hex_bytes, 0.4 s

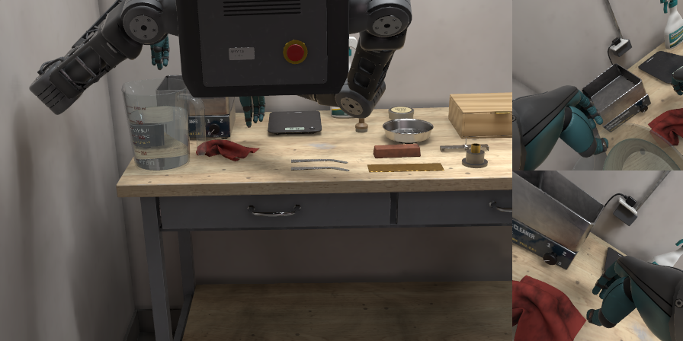R -44 632 2049, 0 100 0, 18 0 98, 27, tips 15 25 124, 21 67 125, 4 68 125, -12 69 122. L -287 446 2026, 0 100 -1, -10 -1 -99, 25, tips 15 -27 124, 21 -66 125, 4 -67 125, -12 -69 122. Base. Camera 1622, -2 36 93, 100 4 0

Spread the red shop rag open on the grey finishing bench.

7FC83DA4280180085DB5D800800800800800800800800800800800800800800800800800800B378018178018007E97FF8007F4800800800800800800800
